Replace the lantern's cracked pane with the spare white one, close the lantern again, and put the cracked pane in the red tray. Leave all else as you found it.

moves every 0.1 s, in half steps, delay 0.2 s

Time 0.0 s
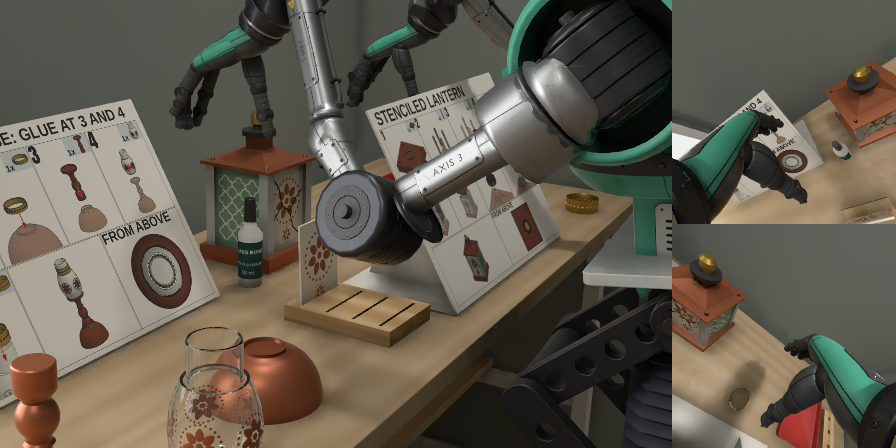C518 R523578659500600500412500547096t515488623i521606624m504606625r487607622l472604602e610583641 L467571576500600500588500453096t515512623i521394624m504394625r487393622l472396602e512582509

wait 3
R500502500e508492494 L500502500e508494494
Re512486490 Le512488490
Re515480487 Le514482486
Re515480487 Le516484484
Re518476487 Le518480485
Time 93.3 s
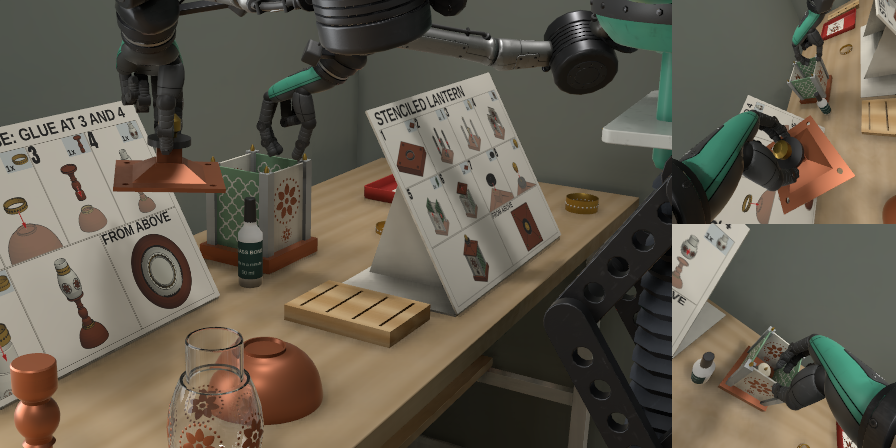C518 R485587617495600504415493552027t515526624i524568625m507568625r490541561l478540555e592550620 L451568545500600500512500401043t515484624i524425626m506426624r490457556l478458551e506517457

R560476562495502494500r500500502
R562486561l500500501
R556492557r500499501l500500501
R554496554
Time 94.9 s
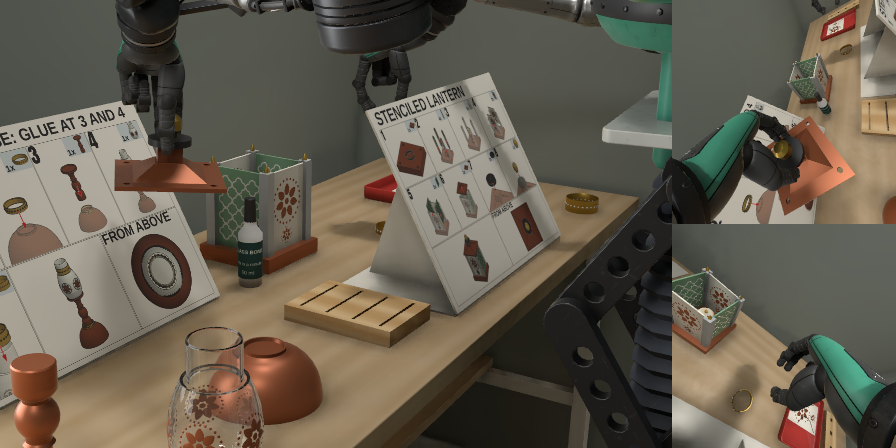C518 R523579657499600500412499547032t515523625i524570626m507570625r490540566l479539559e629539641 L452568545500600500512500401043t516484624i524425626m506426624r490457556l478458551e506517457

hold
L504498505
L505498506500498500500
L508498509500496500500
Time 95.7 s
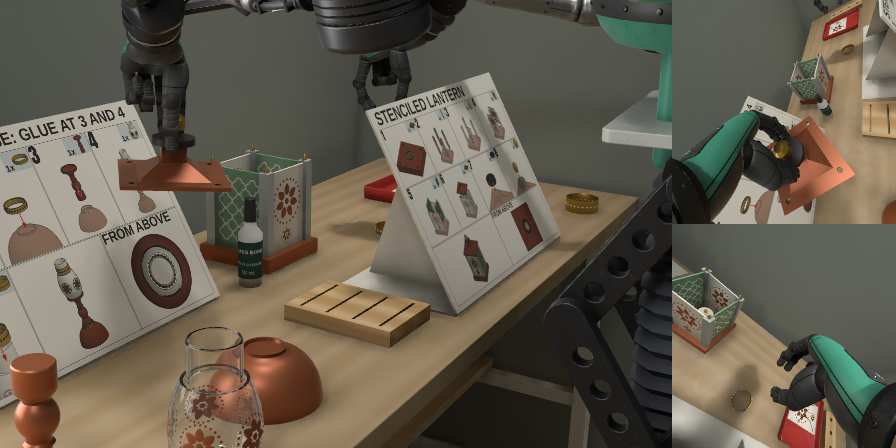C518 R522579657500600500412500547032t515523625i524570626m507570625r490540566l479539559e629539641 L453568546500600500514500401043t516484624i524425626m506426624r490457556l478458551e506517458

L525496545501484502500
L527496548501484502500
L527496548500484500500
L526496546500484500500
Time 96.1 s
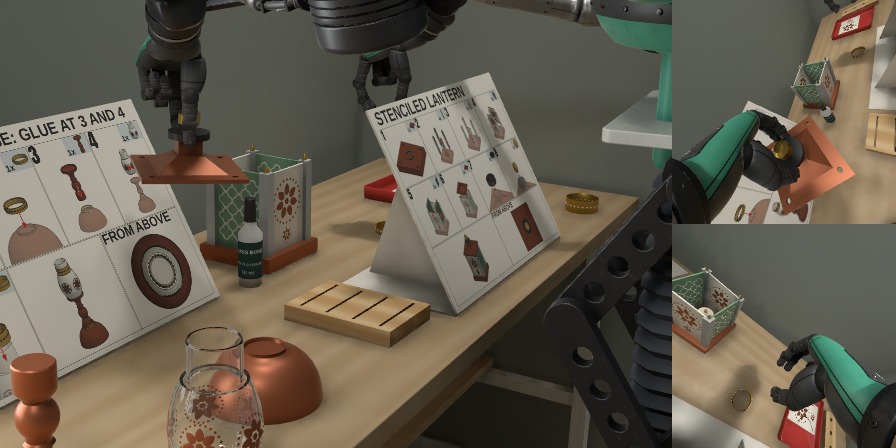C518 R522579657500600500412500547032t515523625i524570626m507570625r490540566l479539559e629539641 L457568554500600500523500403043t516484624i524425626m506426624r490457556l478458551e506517460

L525498545500484500500
L526498546500484500500
L523498546500484500500e492498531
L523496546501484502500
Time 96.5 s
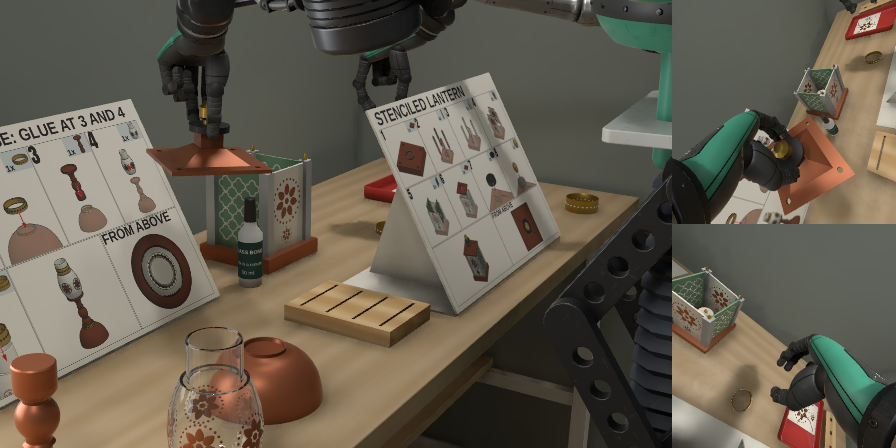C518 R522579657500600500412500547032t515523625i524570626m507570625r490540566l479539559e629539641 L462568564500600500534500406043t516484624i524425626m506427624r490457556l478458551e505518464

L523498546501484502500t501473493i498513497
L523496546500484500500
L522498544500484500500
L522498544500484500500
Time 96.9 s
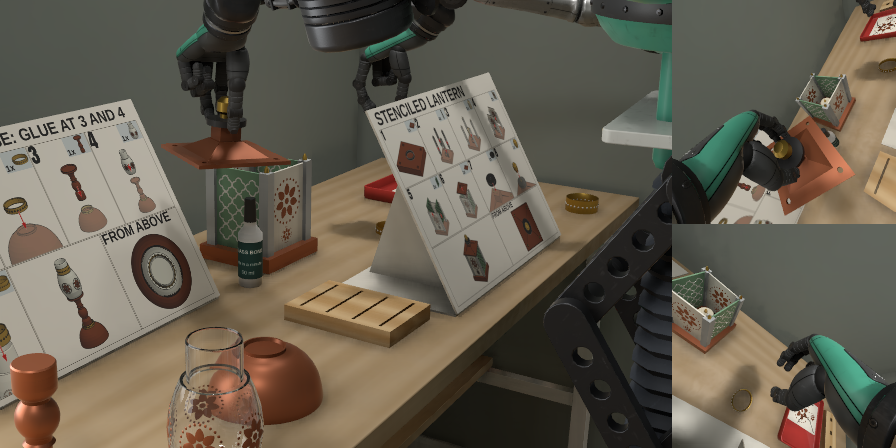C518 R522579657500600500412500547032t515523625i524570626m507570625r490540566l479539559e629539641 L466568573500600501545501410043t516484624i523425626m506426624r490457556l478458551e503518470

L522498544500484500500
L522496544498486501500
L523496543498486501500
L525498545500484500500
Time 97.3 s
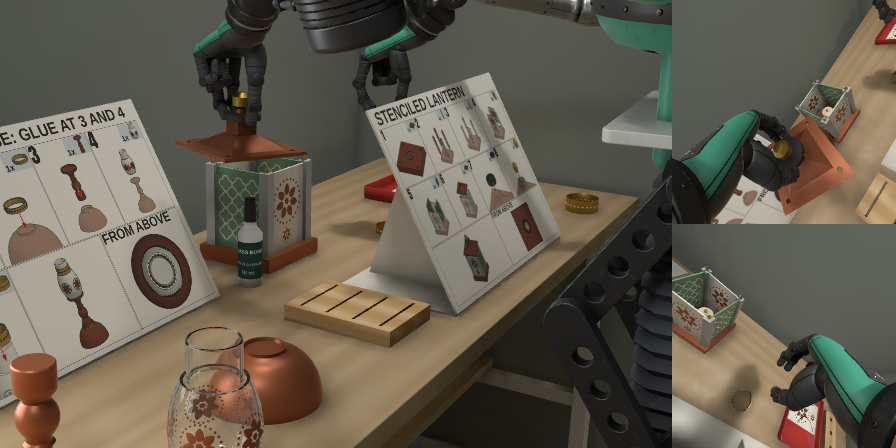C518 R522579657500600500412500547032t515523625i524570626m507570625r490540566l479539559e629539641 L471568582501600500555500416043t516484624i523425626m506426624r490457556l478458551e503520478

L520498546500482500500e503498547
L517498548501482502500
L514498551501482502500
L513500552500482500500
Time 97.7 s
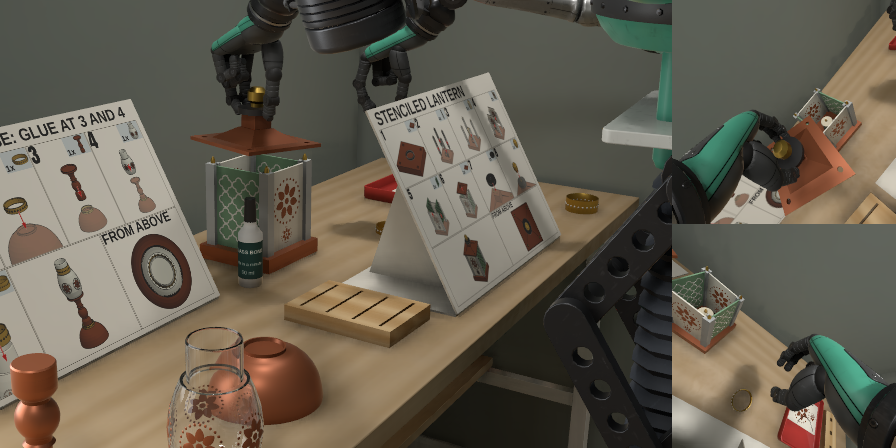C518 R522579657500600500412500548032t515523625i524570626m507570625r490540566l479539559e629539641 L475568591501600500564500423043t516484624i523425626m506426624r490457556l478458551e503520488

L510500555500482500500t500473494
L507500555500482500500
L505500553501484502500
L500500550501486502500
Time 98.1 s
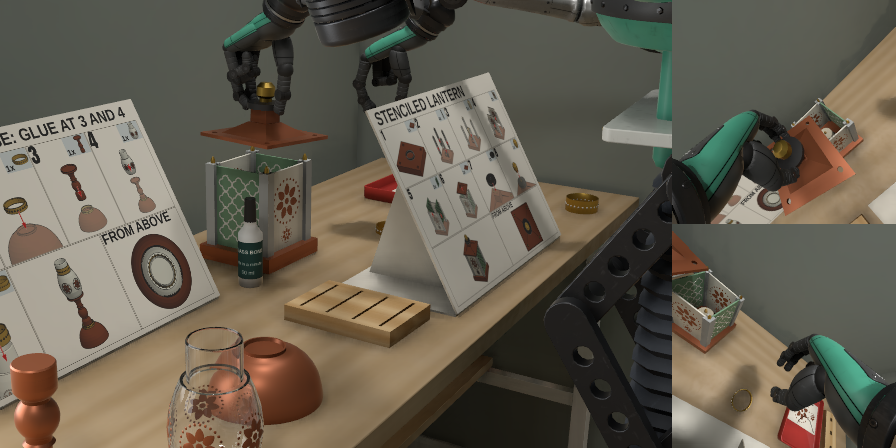C518 R522579657500600500412500547032t515523625i524570626m507570625r490540566l479539559e629539641 L477568602500600500573500432043t515484624i523425626m506426624r490457556l478458551e505520500

L497502547501490502500
L495508544500494500500
L492514541502496499500
L487520537
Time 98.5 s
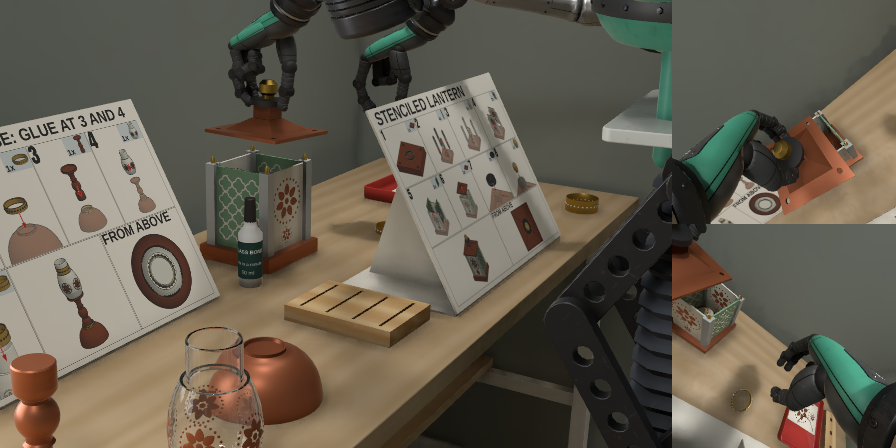C518 R522579657500600500412500547032t515523625i524570626m507570625r490540566l479539559e629539641 L477569614500600500580500439043t514484624i523425626m506426624r490457556l478458551e510520515

L484524534504498499500
L486522527e518492534
L491516518
L494506508503500500500
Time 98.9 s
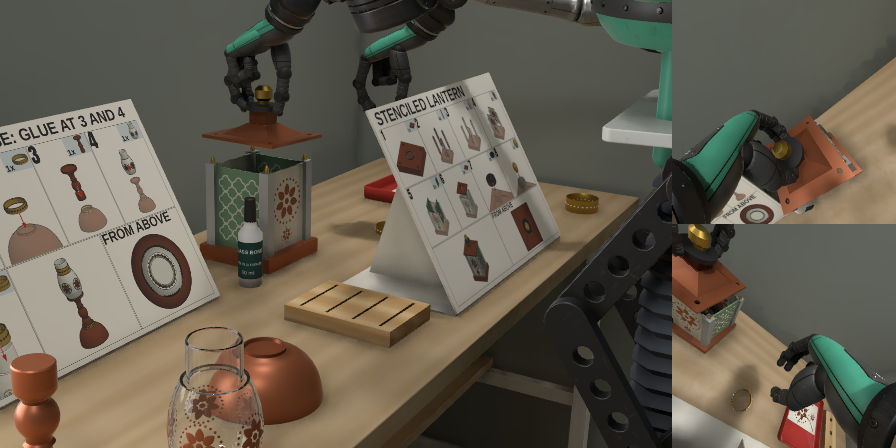C518 R522579657500600500412500547032t515523625i524570626m507570625r490540566l479539559e629539641 L475573620502600501581499441043t514484624i523425626m506426624r490457556l478458551e514520522

L500500503502500499500
hold
hold
L500498500
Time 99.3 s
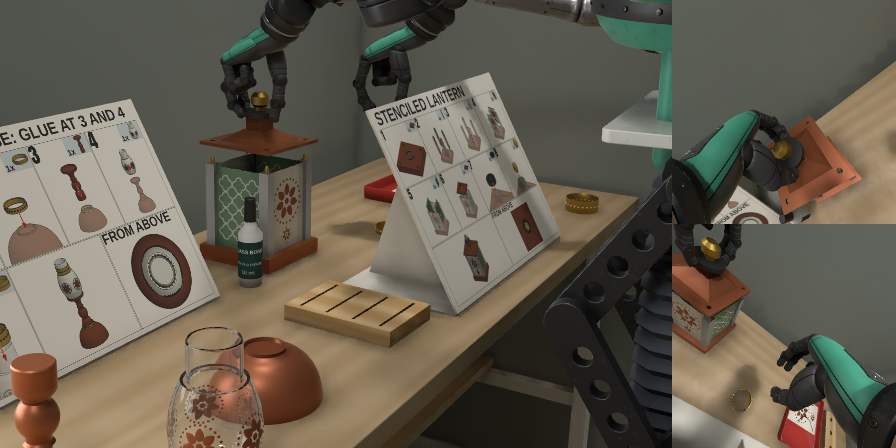C518 R522579657499600500412500547032t515523625i524570626m507570625r490540566l479539559e629539641 L474575623502600502581500441043t514484624i523425626m506426624r490457556l478458551e516519525

hold
hold
hold
L500500500
L500504500503500500500e497492500
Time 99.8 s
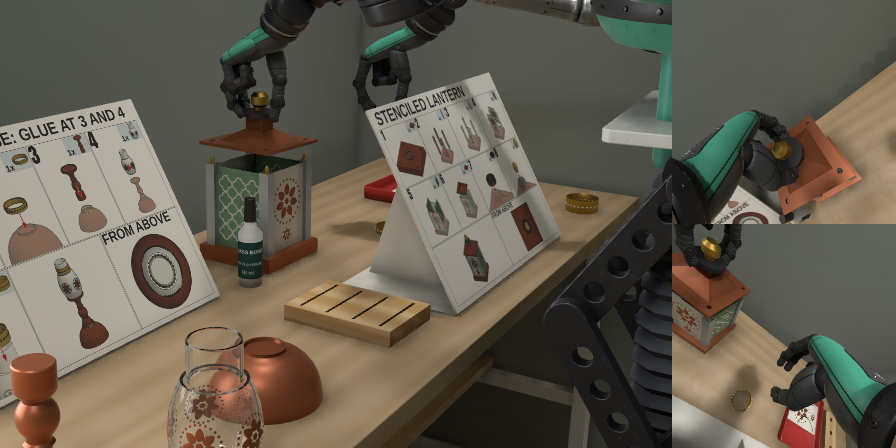C518 R522579657500600500412500547032t515523625i524570626m507570625r490540566l479539559e629539641 L474575623502600502581499441043t514484624i523425626m506426624r490457556l478458551e516519525

L498508501504500499500t503473494
L497510500
L499514498502500499500
L500512500
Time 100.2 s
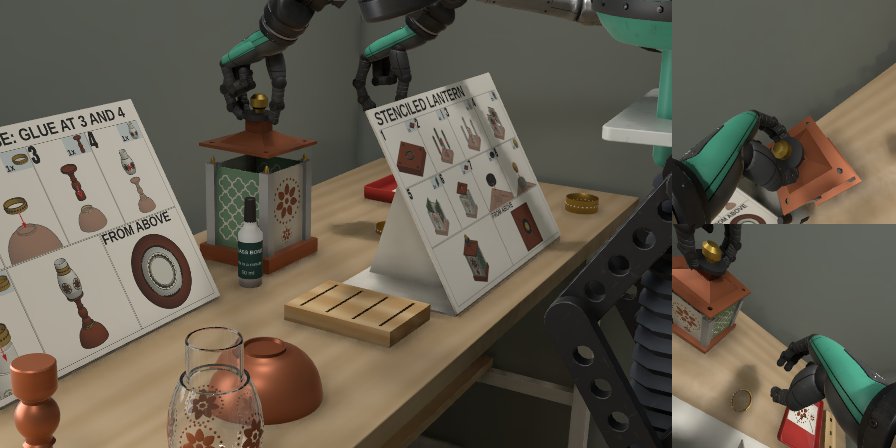C518 R522579657499600500412500547032t515523625i524570626m507570625r490540566l479539559e629538641 L473576624503600504581500441043t514484624i523425626m506426624r490457556l478458551e516518525

L500510500
L503506500
L502502499
hold
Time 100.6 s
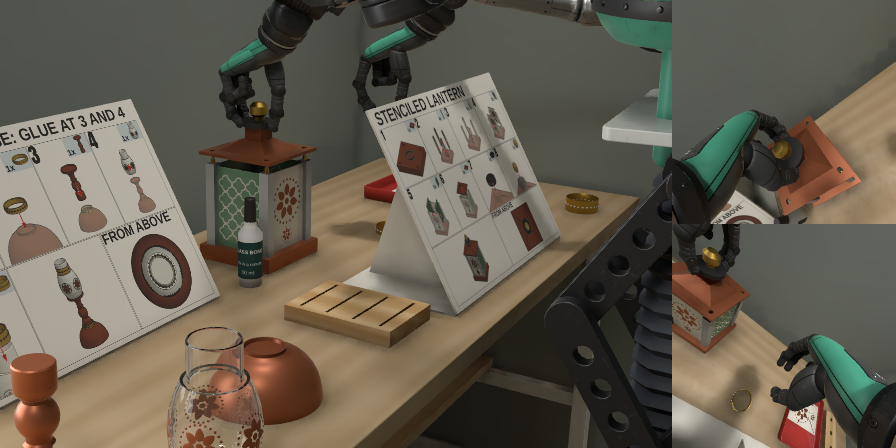C518 R522579657500600500412500547032t515523625i524570626m507570625r490540566l479539559e629538641 L473579623503600505581500441043t515484624i523425626m506427624r490457556l478458551e517519526

hold
L500498500
hold
hold
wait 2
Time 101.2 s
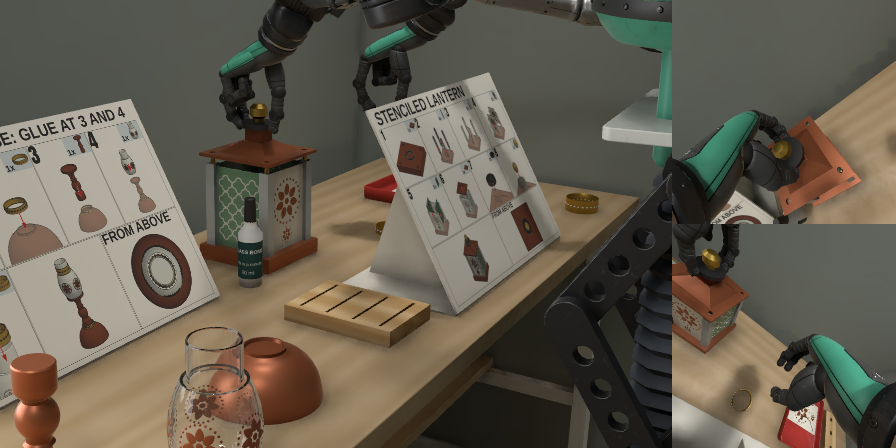C518 R522579657500600500412500547032t515523625i524570626m507570625r490540566l479539559e629538641 L473580623503600505581500441043t515484624i523425626m506427624r490457556l478458551e517519526

hold
L502496499
hold
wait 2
L500500500
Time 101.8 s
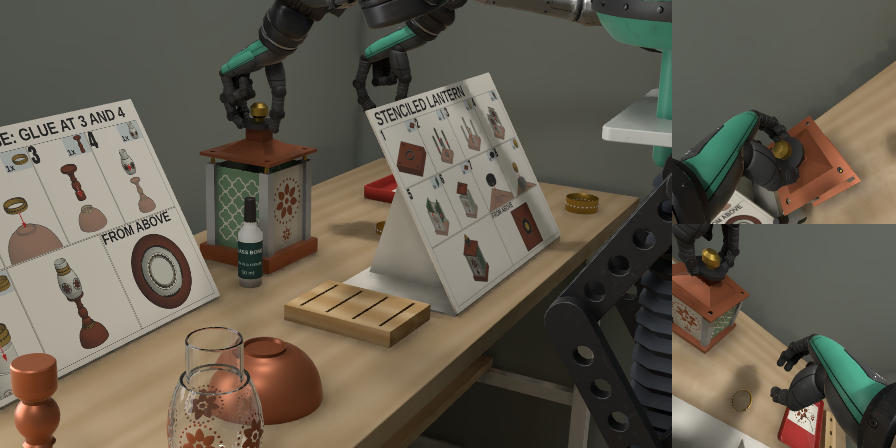C518 R522579657500600500412500547032t515523625i524570626m507570625r490540566l479539559e629538641 L473579623503600505581500441043t515484624i523425626m506427624r490457556l478458551e517519525

L501500502500502500500
L501502502
hold
L502502499
L502504499
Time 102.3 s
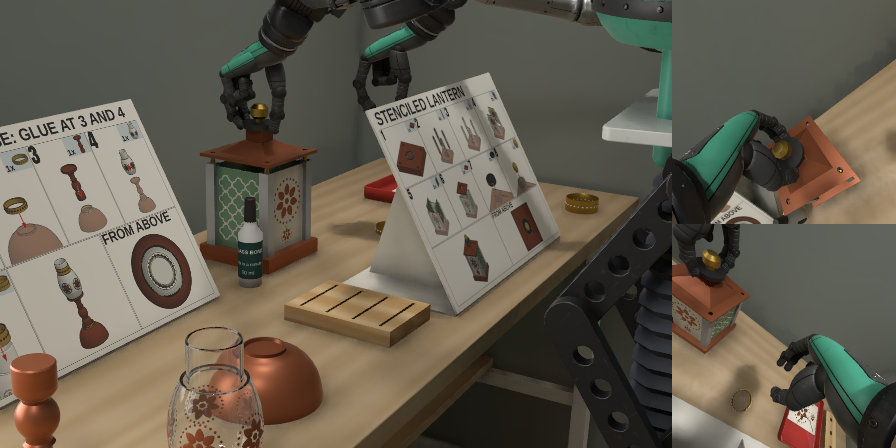C518 R522579657500600500412500547032t515523625i524570626m507570625r490540566l479539559e629538641 L473580624503600504580500440043t515484624i523425626m506427624r490457556l478458551e517519526

hold
L499504498
L500504500
L500506500
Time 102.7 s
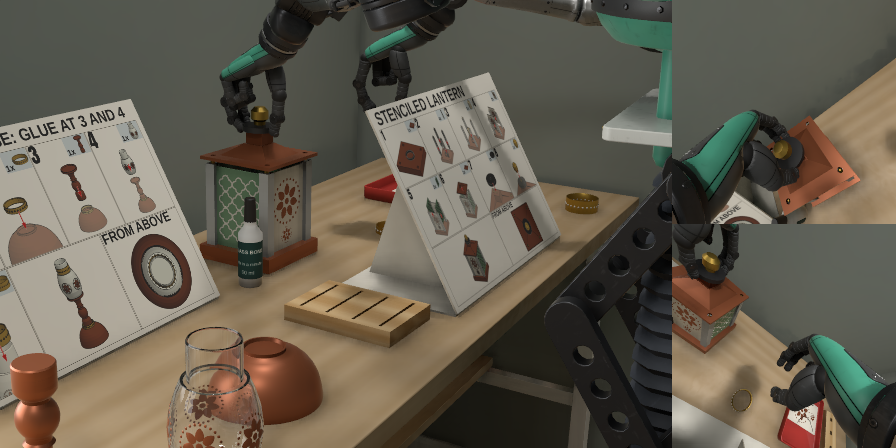C518 R522579657500600500412500547032t515523625i524570626m507570625r490540566l479539559e629538641 L474581624503600504580500440043t515484624i523425626m506427624r490457556l478458551e517520526

Le497496500
L500502500
L499502498
hold
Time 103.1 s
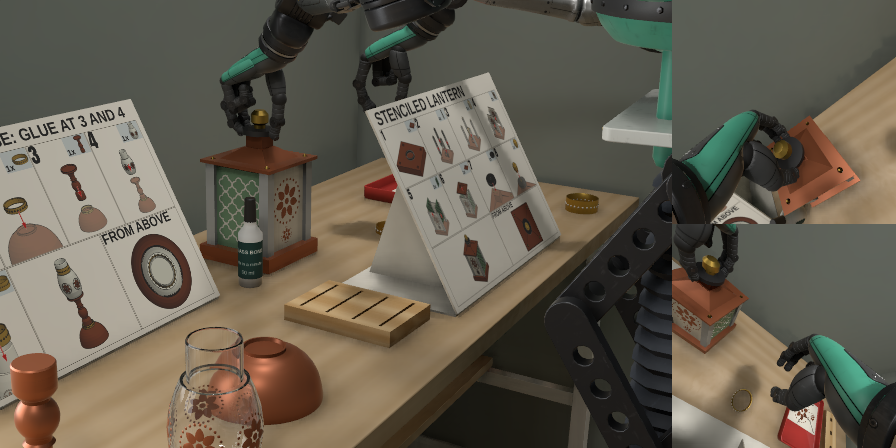C518 R522579657499600500412500547032t515523625i524570626m507570625r490540566l479539559e629539641 L473582624503600505580500440043t515484624i523425626m506427624r490457556l478458551e518520526

L502500499
Lt502474493i499514497m500513496
hold
L500500500
